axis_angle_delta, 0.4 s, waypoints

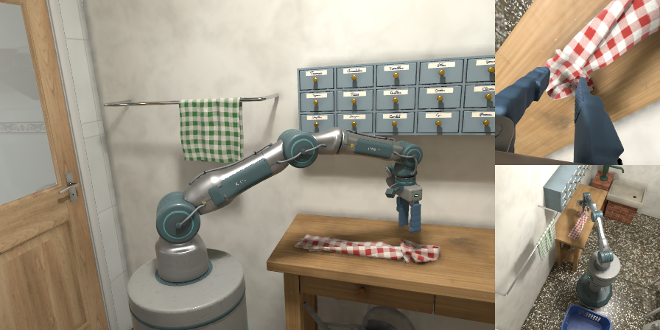R -106 -748 968, 2 -5 -100, 98 -20 3, 46. Camera -977 181 1509, 90 -37 -25, -40 -92 -7

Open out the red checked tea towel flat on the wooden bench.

position: 0.1 -1.7 -3.3; rotation: 0.00 -0.11 -0.99 27.4
